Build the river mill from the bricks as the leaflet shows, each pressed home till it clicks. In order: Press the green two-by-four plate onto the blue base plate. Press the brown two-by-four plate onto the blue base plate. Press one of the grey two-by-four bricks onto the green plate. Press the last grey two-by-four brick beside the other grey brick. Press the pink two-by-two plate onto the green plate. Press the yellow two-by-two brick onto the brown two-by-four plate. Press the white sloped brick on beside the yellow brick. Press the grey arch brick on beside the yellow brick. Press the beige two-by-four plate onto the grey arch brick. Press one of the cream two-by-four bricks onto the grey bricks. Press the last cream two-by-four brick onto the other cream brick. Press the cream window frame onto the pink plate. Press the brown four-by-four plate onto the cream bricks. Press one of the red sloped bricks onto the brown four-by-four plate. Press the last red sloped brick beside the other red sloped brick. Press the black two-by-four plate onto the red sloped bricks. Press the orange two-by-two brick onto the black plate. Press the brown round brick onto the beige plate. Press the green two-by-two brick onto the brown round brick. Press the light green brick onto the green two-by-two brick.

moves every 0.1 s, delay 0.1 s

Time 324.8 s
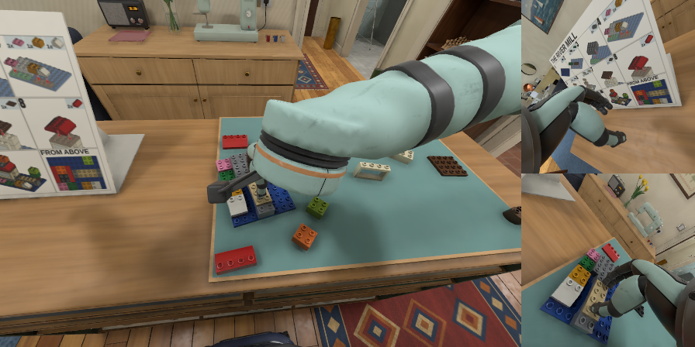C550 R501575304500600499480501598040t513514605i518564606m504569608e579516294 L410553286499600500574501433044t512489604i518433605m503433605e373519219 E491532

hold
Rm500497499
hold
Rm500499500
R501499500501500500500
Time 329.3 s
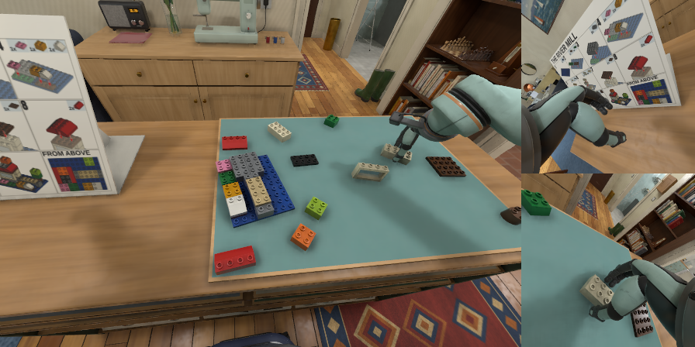C550 R591585340500600500555500584048t513509604i517570605m504570605e624528260 L410553286499600500574501433044t512489604i518433605m503433605e373519219 E491532

hold
R500498499
hold
Rt500504500i500497500m500497500
R500497499t500509500i500491500m500491500
Rt500513500i500488500m500488500
Rt500511500i500488500m500488500
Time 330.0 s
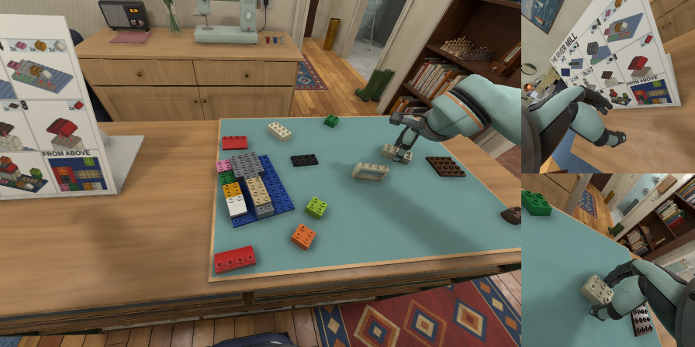C550 R591584340500600500555500584042t513512604i517567605m504567605e624528260 L410553286499600500574501433044t512489604i518433605m503433605e373519219 E491532

Rt500501500i501500500m500499500
Rt500504499i500498500m500499499
Rt501510497i500496498m500498498
R500497499t501513497i500493498m500496498
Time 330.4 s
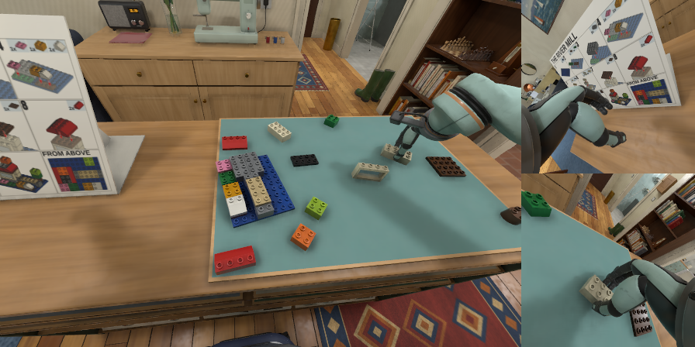C550 R591584340500600500555500584029t513519604i518560605m504560605e624528260 L410553286499600500574501433044t512489604i518433605m503433605e373519219 E491532

R500493499
R499488499t501512498i500491499m500494499
R496481499500501500500
R491475498
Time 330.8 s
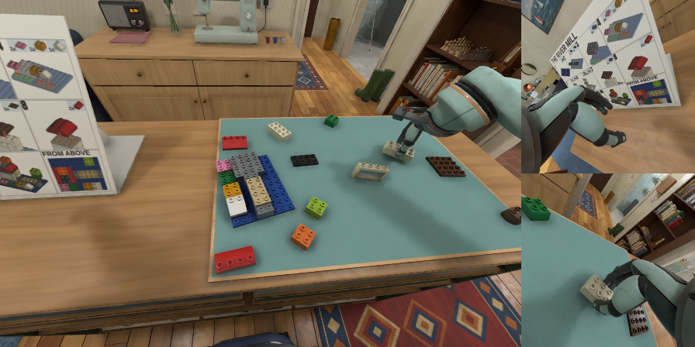C550 R591581340500600500555500584027t513520604i518559605m504560605e624528260 L410553286499600500574501433044t512489604i518433605m503433605e373519219 E491532

R484471497500503500500e492490509
R477470495500505500500
R468479493500507500500
R461492492500508500500
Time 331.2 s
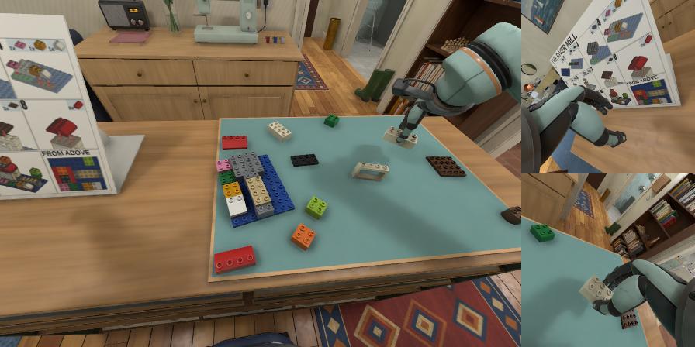C550 R583569338499600500560500580027t513519605i518559605m504559605e621524262 L410553286499600500574501433044t512489604i518433605m503433605e373519219 E491532

R458498492500508500500
R457499491499509500500
R456499491499509500500
R455499492500509500500
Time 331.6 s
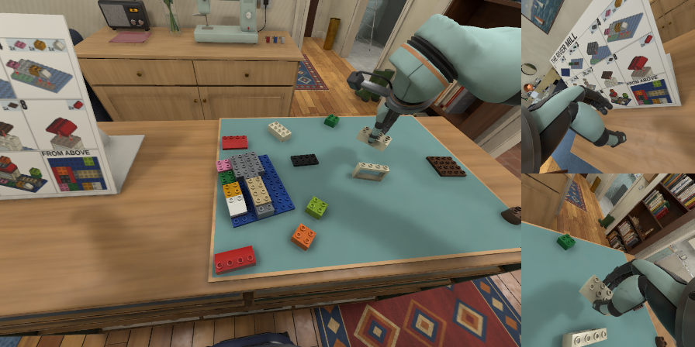C550 R564569335500600500570501571027t513519605i518559605m504559605e612520274 L410553286499600500574501433044t512489604i518433605m503433605e373519219 E491532

R456499492500509500500
R458498493500508500500
R459498493500508500500
R458498493500509501500
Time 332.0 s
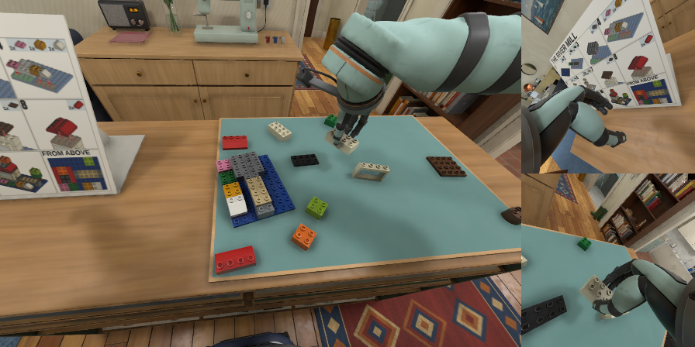C550 R545569332500600500579500562027t513519605i518559605m504559605e597516286 L410553286499600500574501433044t512489604i518433605m503433605e373519219 E491532

R457498492500509501500
R457498492500508500500e454492514
R457499493500508500500
R457499492500509501500
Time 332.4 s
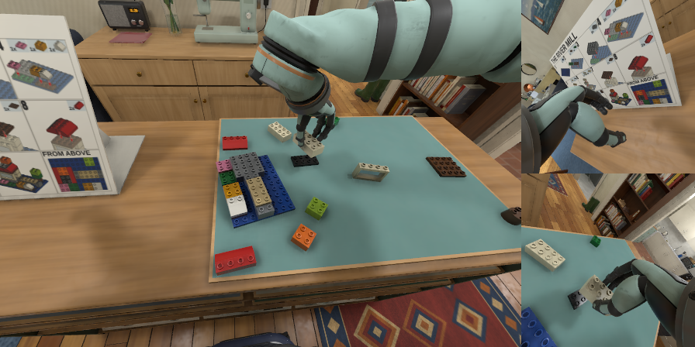C550 R525569329500600500586500550027t513519605i518559605m504559605e578513293 L410554286499600500574501433044t512489604i518433605m503433605e373519219 E491532

R459500492500509501500t500513497i499493498m500496499
R461499493500508501500
R464499493501507500500e459499499
R470500493501506500500
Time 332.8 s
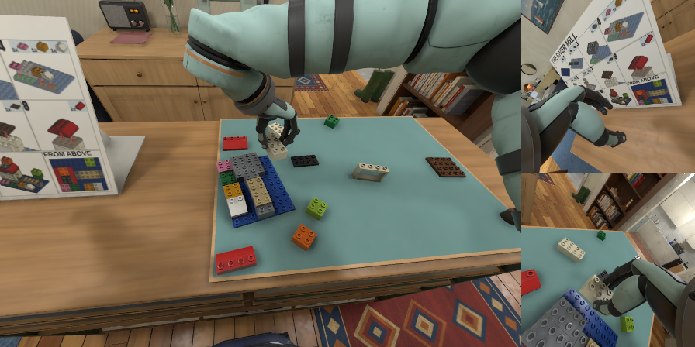C550 R507569327500600499592500538027t512519604i517559605m503559606e558512296 L410554286499600500574501433044t512489604i518433605m503433605e373519219 E491532

R480507495500504501500
R489513497500502501500
R497514498
R500511499
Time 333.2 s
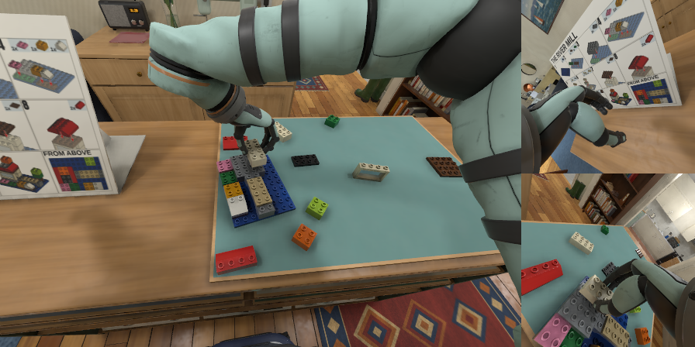C550 R499572325500600500594500533027t512519604i517559605m503559606e547514296 L410554286499600500574501433044t512489604i518433605m503433605e374519219 E491532

R501505500
hold
hold
hold
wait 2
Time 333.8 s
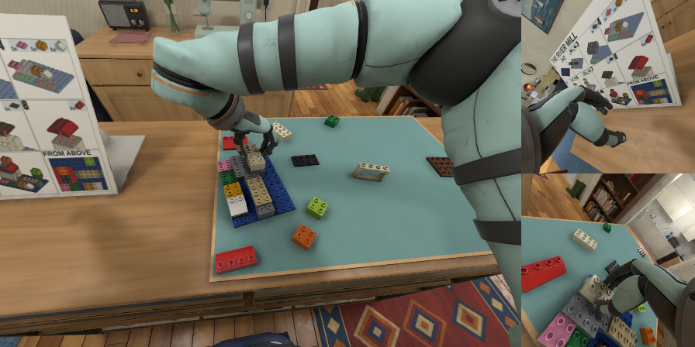C550 R499576325500600500594500533027t512519604i517559605m503559606e546516297 L410554286499600500574501433044t512489604i518433605m503433605e374519219 E491532

R502499499
R503499499
hold
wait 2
R500500499
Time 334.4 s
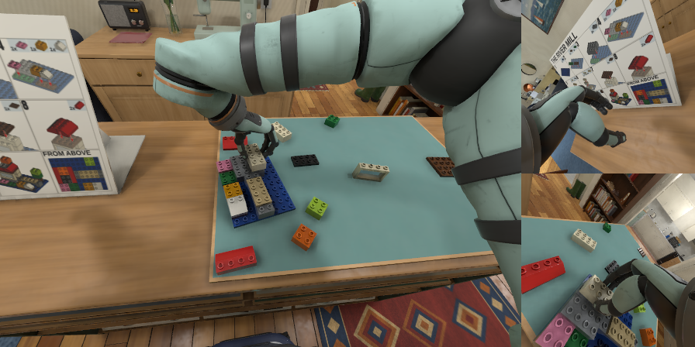C550 R499576325500600500594500533027t512519604i517559605m503559606e547516297 L410554286499600500574501433044t512489604i518433605m503433605e374519219 E491532

R500501498500501500500
R501501498
R501501499
R501501499
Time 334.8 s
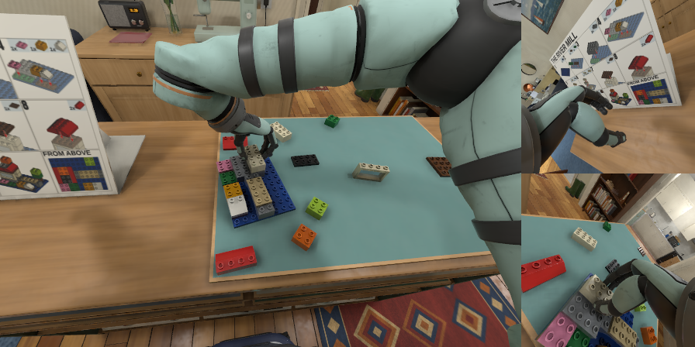C550 R499577325500600500595500532027t512519604i517559605m503559606e547517297 L410554286499600500574501433044t512489604i518433605m503433605e374519219 E491532

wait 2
Rt502520494i500488497m500493498
R501501499t503528490i500483495m500490497
R502502499m500490496
R502503499t503529489i499481494m501488496
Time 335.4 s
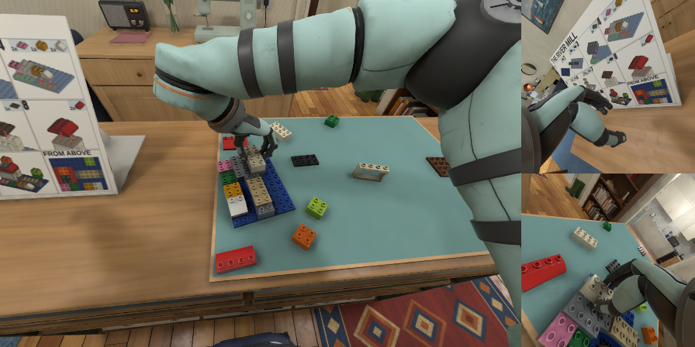C550 R499577325500600500595500532026t512521604i518559605m503559605e546517298 L410554286499600500574501433044t512489604i518433605m503433605e374519219 E491532

R502504499
R502505499
R502506499
R502507499
hold
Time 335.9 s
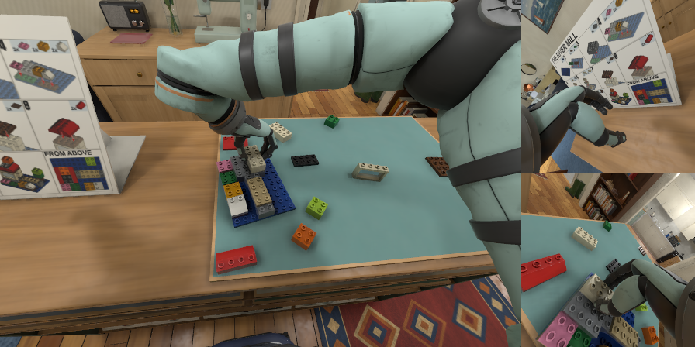C550 R499578325500600500595500532026t512521604i517558605m504559605e547518298 L410554287499600500574501433044t512489604i518433605m503433605e374519220 E491532

R502506500
R502507500
hold
hold
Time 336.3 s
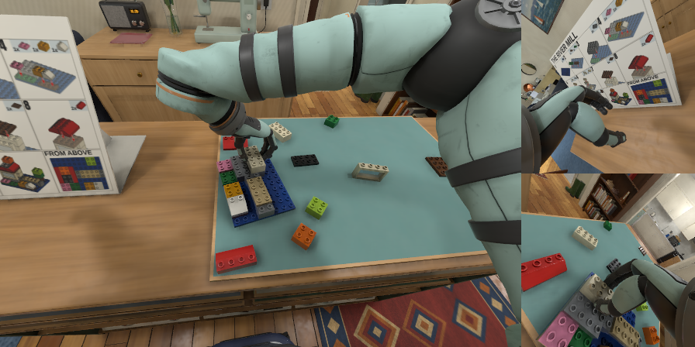C550 R499578326500600500595500532026t512521604i517558605m504559605e547518299 L410554287499600500574501433044t512489604i518433605m503433605e374519220 E491532

hold
R502506499
R502507499498500499500
R501507500
R501508500498500499500
hold
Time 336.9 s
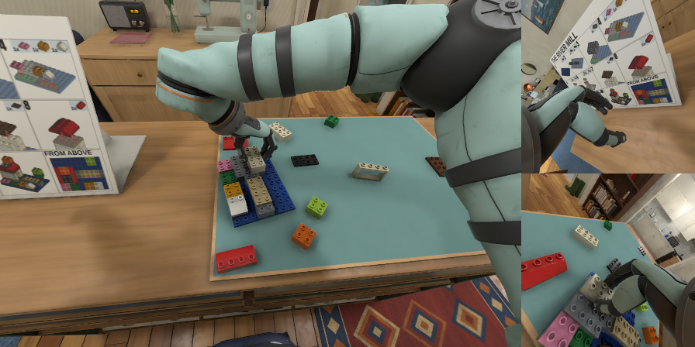C550 R499579326500600499595500532026t512521604i517558605m504559605e546518299 L410554287499600500574501433044t512489604i518433605m503433605e374519220 E491532

R501508499498500500500
hold
hold
R501504499t501515496i500490498m500494499
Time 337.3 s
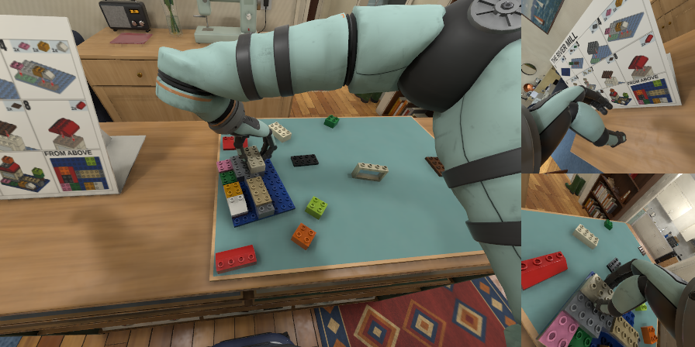C550 R499579326501600497595500532026t512521604i517558605m504559605e545518299 L410554287499600500574501433044t512489604i518433605m503433605e374519220 E491532

R501501499t500501500i500500501m500499500
R501500499t500499500i500501500m500501500
R501500498t500499500i500501500m500502500
R501496498t500499500i500502500m500502500
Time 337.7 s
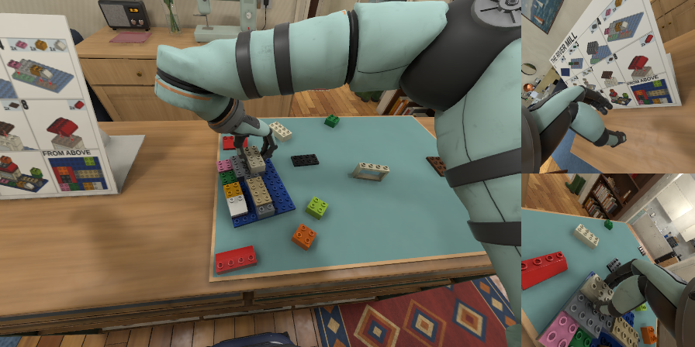C550 R499578325501600497595500532029t512518604i517560606m504560605e545517298 L410554286499600500574501433044t512489604i518433605m503433605e374519219 E491532

R501492498t500498500i500503500m500503500
R501488498t500491500i500509500m500508500
R502486499t500491500i500509500
R501486499i500506500
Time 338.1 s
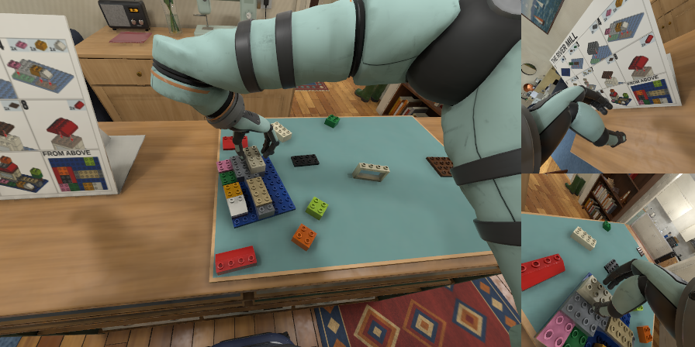C550 R499575325501600497595500532039t512514604i517566606m504566606e546516297 L410553286499600500574501433044t512489604i518433605m503433605e374519219 E491532

R501488499
R501493500t501499500m499501500
hold
hold
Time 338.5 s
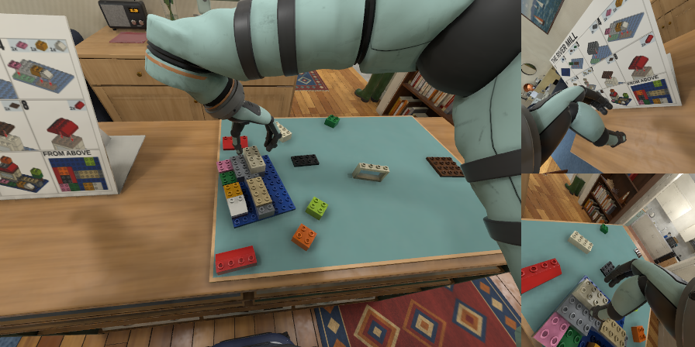C550 R499571325501600497595500532048t512509604i517570606m504569606e546513295 L410553286499600500574501433044t512489604i518433605m503433605e374519219 E491532

R501499499
hold
R504499503500499500500
R507499508500497500500
R510499515501496500500
R512499520501495500500
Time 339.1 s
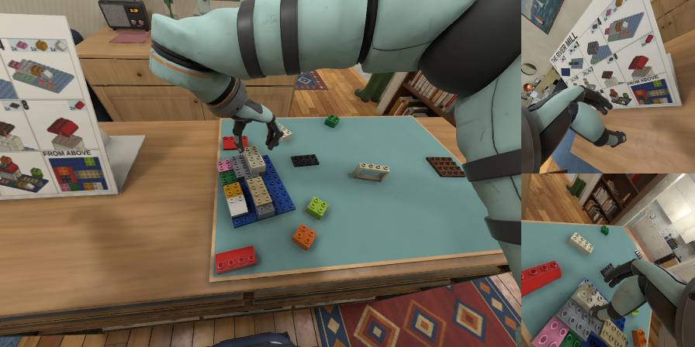C550 R500571327501600497594500534048t513509604i517570606m503569606e546513296 L410554286499600500574501433044t512489604i518433605m503433605e374519219 E491532

R514499526501493501500
R517500531501491501500
R519499534501490501500
R520498535502490501500
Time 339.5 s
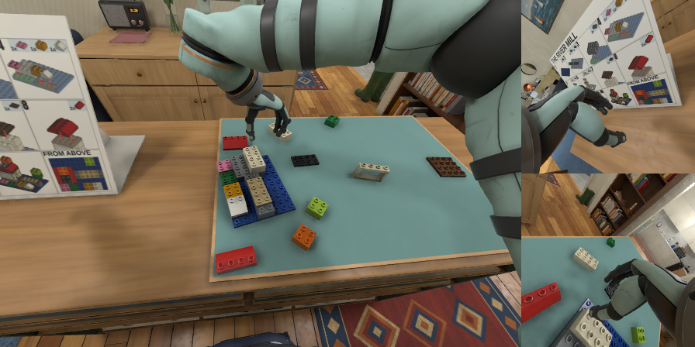C550 R506572338501600497590501544048t513509604i517570606m503569606e551514297 L410554286499600500574501433044t512489604i518433605m503433605e374519219 E491532

R520499535502490501500e513513507
R519502533502491500500
R515510526501493500500
R510518517501495501500
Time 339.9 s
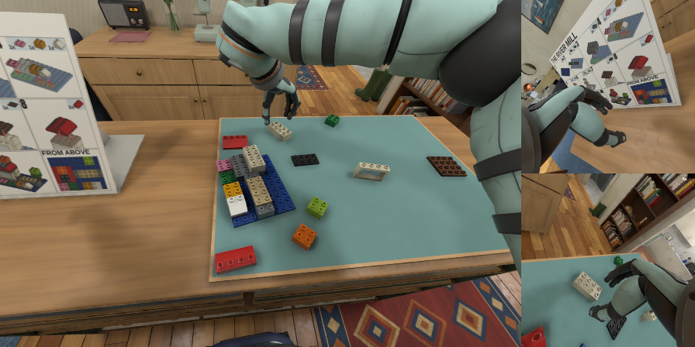C550 R514571353500600499583500556048t513509604i517570606m503569606e556517299 L410553286499600500574501433044t512489604i518433605m503433605e373519219 E491532

R505521508
R503519502
R502515500
R502511499
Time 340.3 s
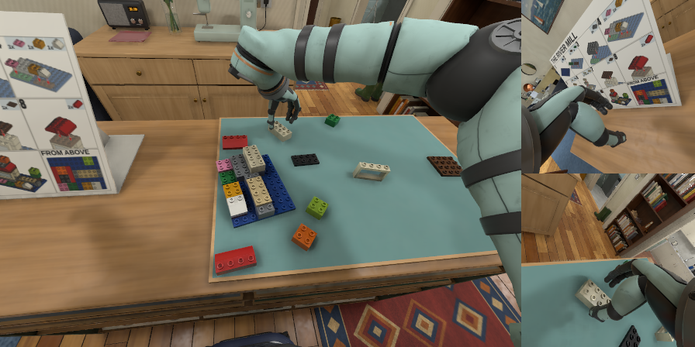C550 R516580359500600499580501560048t513509604i517570606m503569606e558523301 L410553286499600500574501433044t512489604i518433605m503433605e373519219 E491532

R501505499
R501501499
hold
hold
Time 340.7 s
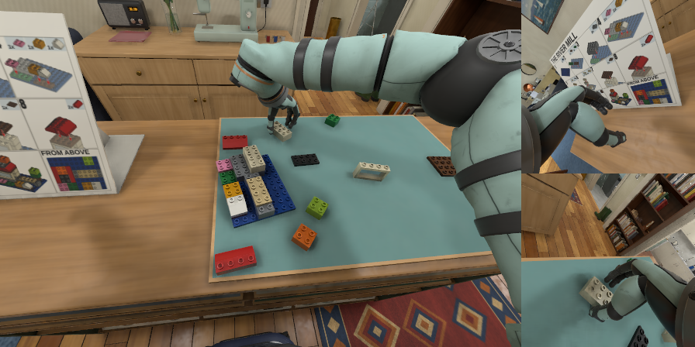C550 R517584359499600500580501560048t513509604i517570606m503569606e559525301 L410553286499600500574501433044t512489604i518433605m503433605e373519219 E491532

R500500498t500503500i500498500m500497500
R500500497t500509500i500492500m500491500
Rt500512500i500489500m500488500
R501499499t500512500i500488500m500487500
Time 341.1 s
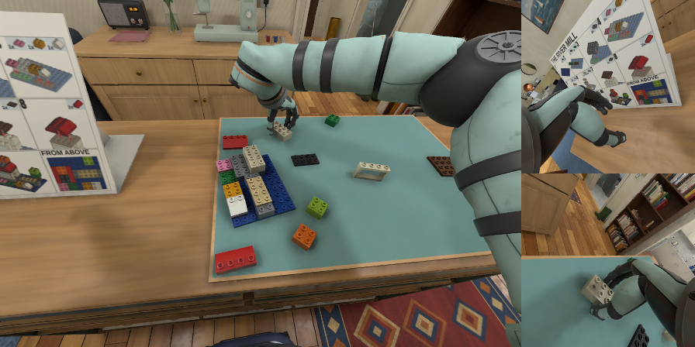C550 R516584358500600500580501560039t513513604i517565606m503564606e559525301 L410553286499600500574501433044t512489604i518433605m503433605e373519219 E491532

Rt500509500i500494500m500494500
Rt500499500i500498500m500498500
Rt500504499i500496499m501497499
Rt501510498i500493498m501495498
R501498499t501514496i500491497m500494497
R501493498
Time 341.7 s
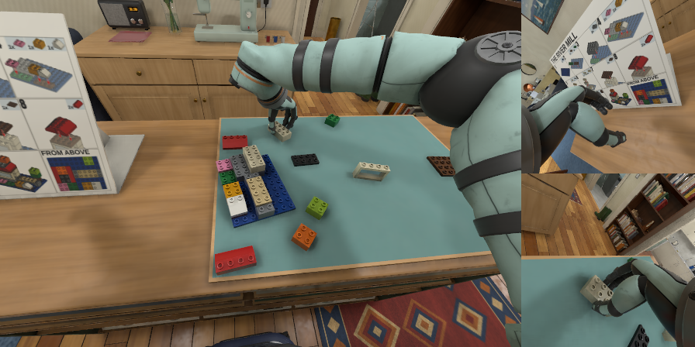C550 R516584358499600500580501560028t513518605i518558606m504559606e559525302 L410553286499600500574501433044t512489604i518433605m503433605e373519219 E491532

R501487498t501515496i500491498m500493498
R501480497
R500474495500501500500
R496467489500503500500m500494498
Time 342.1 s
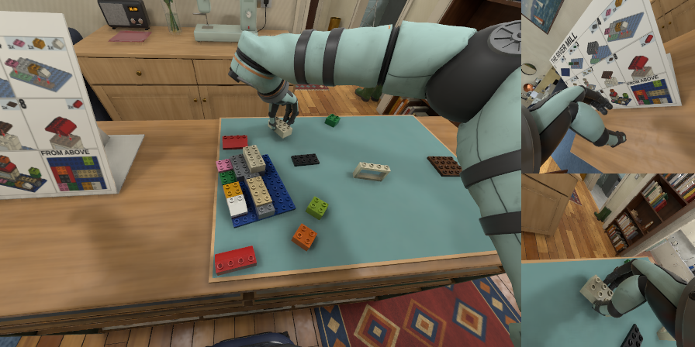C550 R516579358499600500580501560027t513518604i518558605m503558605e559522300 L410553286499600500574501433044t512489604i518433605m503433605e373519219 E491532

R492464482500505500500
R486475471500507500500
R482489463500509500500
R481496460500511500500e486495497
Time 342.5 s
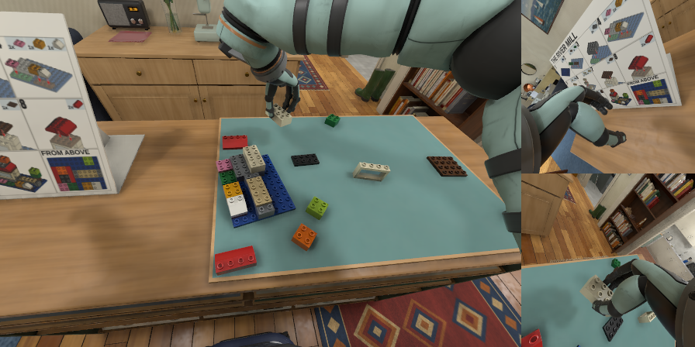C550 R512567350499600500584501554027t513518604i518558605m503558606e556513297 L410553286499600500574501433044t512489604i518433605m503433605e373519219 E491532

R482498461499511500500
R484499464499510500500
R486500468499508500500
R488503474499506500500
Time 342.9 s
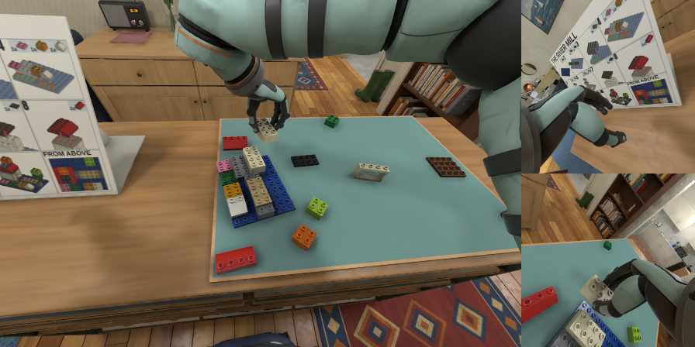C550 R504566334499600501591500540027t513518604i518558605m503558606e551511295 L410554286499600500574501433044t512489604i518433605m503433605e374519219 E491532

R491506481499505500500
R495509489
R499509495500501500500
R501506498500501500500
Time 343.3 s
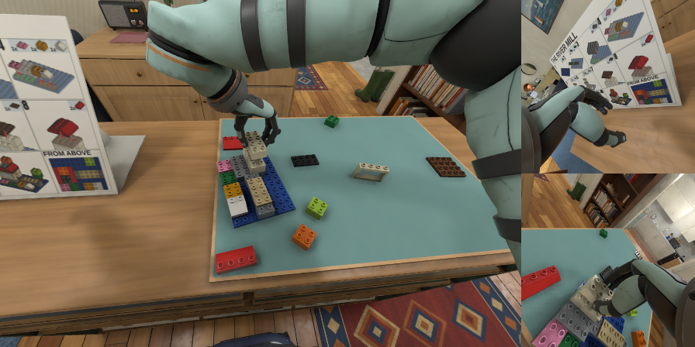C550 R499569326499600500594501534027t513518604i518558605m503558606e547511295 L410554286499600500574501433044t512489604i518433605m503433605e374519219 E491532

hold
hold
hold
R501500498
R501501498
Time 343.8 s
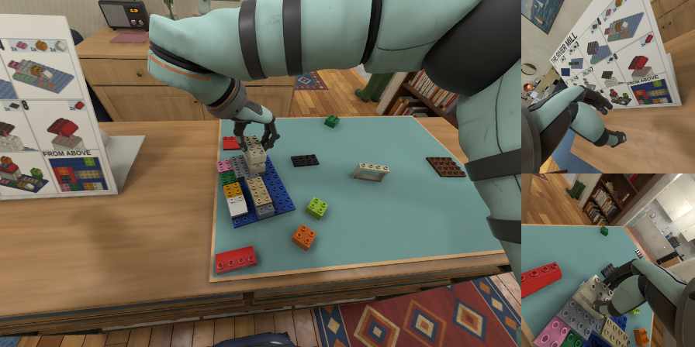C550 R499571326500600500594500533027t513518604i518558605m503558606e547512295 L410554286499600500574501433044t512489604i518433605m503433605e374519219 E491532

R501502498500499500500
R501502498
R501501498
R501501499
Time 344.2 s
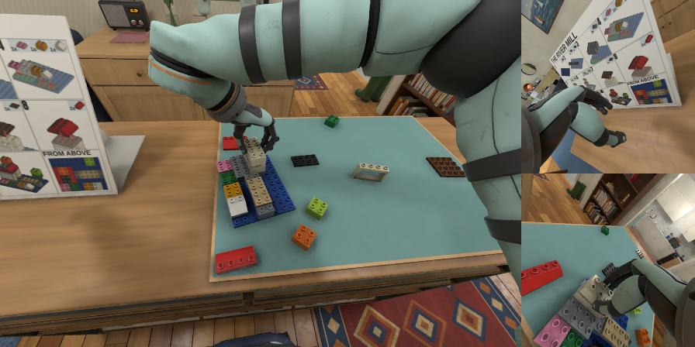C550 R499572325500600500594500534027t513518604i518558605m503558606e547513296 L410554286499600500574501433044t512489604i518433605m503433605e374519219 E491532

R501501499
R501502499
hold
hold
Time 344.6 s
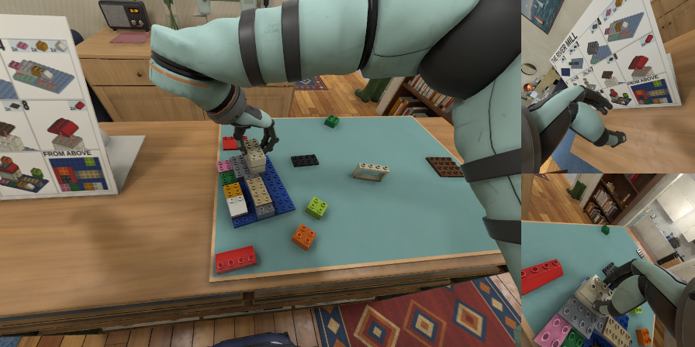C550 R499573325500600500594500534027t513518604i518558605m503558605e547514296 L410554286499600500574501433044t512489604i518433605m503433605e374519219 E491532

hold
R501502499t502522494i499486496m501491498
R501503499t503530490i499481494m501489497
R501504499t503530489i499481493m501489496
R501505500i499481493
R501506500
R501507499
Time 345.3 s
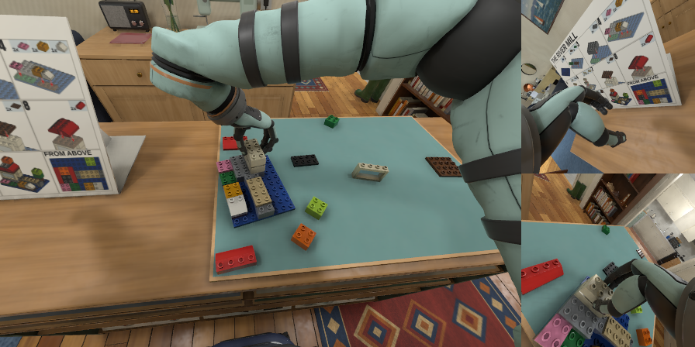C550 R499573326500600500594500534026t513519604i518557605m504557605e547514297 L410554287499600500574501433044t512489604i518433605m503433605e373519220 E491532

R502508499
R502509500
hold
R502508499
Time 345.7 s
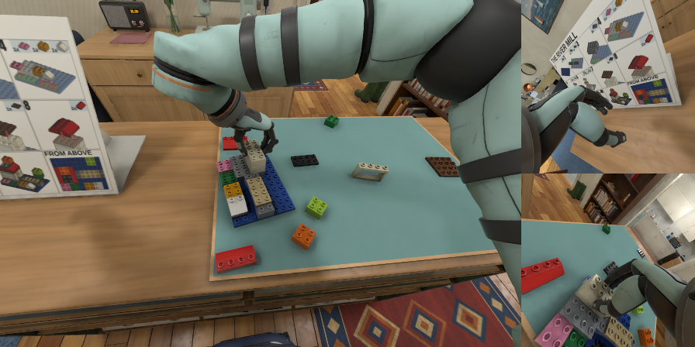C550 R499574326499600500594500534026t513519604i517557605m504557605e547515297 L410554287499600500574501433044t512489604i518433605m503433605e374519220 E491532

R501509499499500499500
hold
R501508500
hold
